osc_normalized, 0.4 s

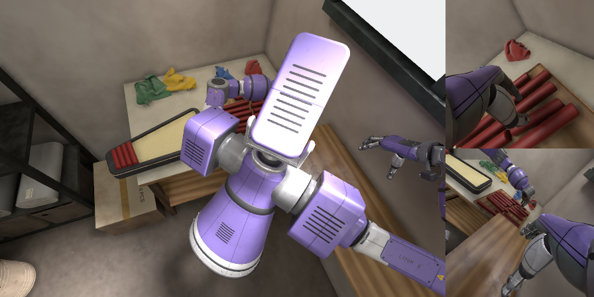R 331 -270 372, 0 0 -100, 47 88 0, 96, tips 15 -12 123, 21 106 124, 4 106 125, -13 107 122. L 606 247 87, 1 1 -100, -64 -77 -1, 18, tips 15 -24 124, 15 -70 125, 6 -43 74, -10 -40 66. Base. Camera -229 -63 1006, 41 30 -86, 60 -80 0

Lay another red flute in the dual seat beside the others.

[0.000, 0.000, 0.000, 0.000, 0.000, 0.000, -1.00, 0.000, 0.000, 0.000, 0.000, 0.000, 0.000, 0.000, 0.000, 0.000, 0.000, 0.000, 0.000, 0.004, -0.002, -0.168, 0.001, 0.007, -0.001, 0.64, 0.000, 0.000, 0.000, 0.000, 0.000, 0.000, 0.000, 0.000, 0.000, 0.000, 0.000, 0.000, 0.000, 0.000, 0.000]
